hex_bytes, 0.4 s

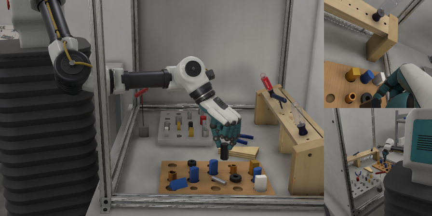R 171 424 947, 0 100 -1, 87 -1 -49, 8, tips 15 30 124, 16 60 125, 7 45 63, -10 42 56, -22 42 51. Base. Camera 1315, 0 32 95, 100 1 0

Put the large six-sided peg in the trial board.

9F85DF7F780A7FD4AFFFF800800800800800800800800800800800800800800800800800800
